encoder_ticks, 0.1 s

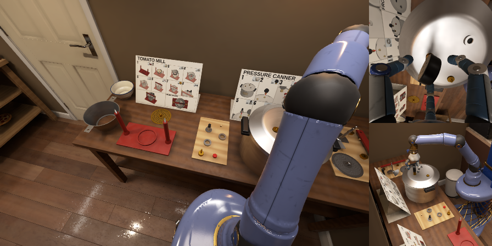R joints -2 30 -37 71 18 83 167, 541 -179 304, 3 -1 -100, -94 33 -3, 79, tips 0 -48 147, 41 24 147, -41 24 147. Torso joints 476. Base. Camera 14 168 735, 62 14 -78, 22 -98 0
2020,2387,1631,2861,2250,2989,3948,79,0,-48,147,41,24,147,-41,24,147,476,0,0,2048

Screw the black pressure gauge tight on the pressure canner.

2036,2410,1635,2820,2256,3027,3948,80,0,-49,147,41,23,147,-41,23,147,476,0,0,2048
